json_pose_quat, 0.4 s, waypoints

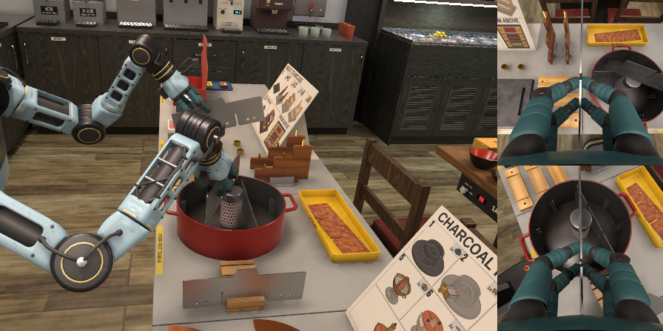R 582 -112 185, 34 47 -82, 82 -57 2, 0, tips 19 -4 130, 19 7 130, -19 6 131, -19 -5 130. L 603 166 266, 66 -11 -74, -17 -99 0, 0, tips 19 6 130, 19 -5 130, -19 -5 130, -19 6 130. Base. Camera 328 -957 668, 32 84 -44, 94 -33 7
{"right": {"position": [0.582, -0.112, 0.185], "rotation": [0.132, -0.842, -0.447, -0.273], "gripper": 0.000, "thumb": [0.019, -0.004, 0.130], "index": [0.019, 0.007, 0.130], "middle": [-0.019, 0.006, 0.131], "ring": [-0.019, -0.005, 0.130]}, "left": {"position": [0.603, 0.166, 0.266], "rotation": [0.029, 0.930, -0.080, 0.357], "gripper": 0.000, "thumb": [0.019, 0.006, 0.130], "index": [0.019, -0.005, 0.130], "middle": [-0.019, -0.005, 0.130], "ring": [-0.019, 0.006, 0.130]}, "base": [0.000, 0.000, 0.000]}

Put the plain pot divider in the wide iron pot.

{"right": {"position": [0.589, -0.071, 0.182], "rotation": [0.183, -0.729, -0.612, -0.247], "thumb": [0.019, 0.023, 0.111], "index": [0.019, -0.034, 0.092], "middle": [-0.019, -0.036, 0.092], "ring": [-0.019, 0.035, 0.093]}, "left": {"position": [0.602, 0.166, 0.268], "rotation": [0.030, 0.929, -0.080, 0.359], "thumb": [0.019, -0.018, 0.116], "index": [0.019, 0.035, 0.089], "middle": [-0.020, 0.034, 0.091], "ring": [-0.019, -0.034, 0.093]}}
